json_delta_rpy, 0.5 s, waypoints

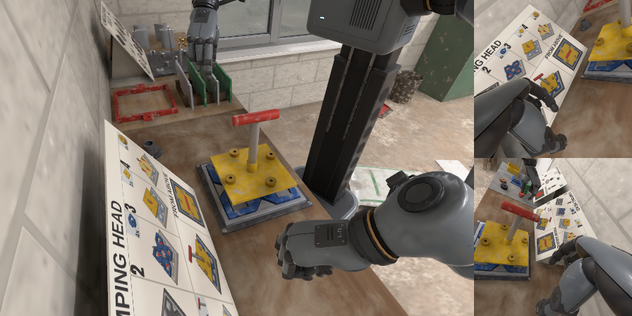R 513 -145 1046, 1 1 -100, 78 63 1, 41, tips 16 7 124, 27 85 125, 6 44 75, -13 40 67. L 686 327 915, 0 0 -100, -57 82 0, 24, tips 17 -19 124, 26 -74 125, 6 -44 75, -13 -41 66. Camera 906 402 1324, -51 -55 -66, -75 66 2

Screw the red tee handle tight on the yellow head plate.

{"right": {"position": {"x": 0.0, "y": -8.5, "z": -1.1}, "rotation": {"roll": -0.5, "pitch": 0.3, "yaw": 0.0}, "grip": 0.42, "thumb": {"thumb_x": 0.1, "thumb_y": 0.1, "thumb_z": 0.0}, "index": {"index_x": -0.2, "index_y": 0.0, "index_z": 0.0}, "middle": {"middle_x": 0.0, "middle_y": -0.2, "middle_z": -0.2}, "ring": {"ring_x": -0.1, "ring_y": 0.0, "ring_z": 0.1}}, "left": {"position": {"x": 0.3, "y": 0.8, "z": -0.4}, "thumb": {"thumb_x": -0.1, "thumb_y": -0.3, "thumb_z": 0.0}, "index": {"index_x": -0.3, "index_y": 0.1, "index_z": 0.0}, "middle": {"middle_x": 0.0, "middle_y": 0.0, "middle_z": 0.1}, "ring": {"ring_x": -0.2, "ring_y": 0.0, "ring_z": 0.1}}}
